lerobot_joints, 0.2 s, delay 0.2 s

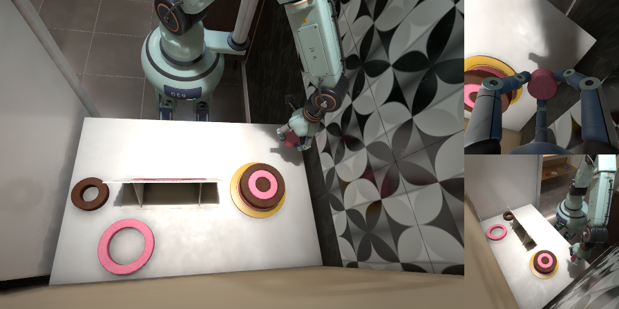R joints -49 28 104 -9 43 -34, 306 373 107, 0 0 -100, 0 100 0, 44, tips 0 -28 146, 27 15 146, -26 15 146. Torso joints 269. Base. Camera 663 33 792, -39 17 -91, 5 98 17
{"j1.pos": -49.3, "j2.pos": 27.8, "j3.pos": 103.9, "j4.pos": -9.2, "j5.pos": 43.1, "j6.pos": -34.3, "grip.pos": 31, "thumb_x.pos": 0.0, "thumb_y.pos": -28.3, "thumb_z.pos": 146.1, "index_x.pos": 26.8, "index_y.pos": 15.4, "index_z.pos": 146.1, "middle_x.pos": -26.5, "middle_y.pos": 15.0, "middle_z.pos": 146.1, "t1.pos": 269.2, "forward.pos": 0.0, "left.pos": 0.0, "turn_left.pos": 0.0}

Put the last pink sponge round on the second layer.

{"j1.pos": -41.7, "j2.pos": 26.8, "j3.pos": 100.2, "j4.pos": -7.7, "j5.pos": 47.2, "j6.pos": -43.4, "grip.pos": 20, "thumb_x.pos": 0.0, "thumb_y.pos": -19.8, "thumb_z.pos": 143.4, "index_x.pos": 15.8, "index_y.pos": 9.1, "index_z.pos": 141.9, "middle_x.pos": -15.6, "middle_y.pos": 9.7, "middle_z.pos": 141.9, "t1.pos": 269.2, "forward.pos": 0.0, "left.pos": 0.0, "turn_left.pos": 0.0}
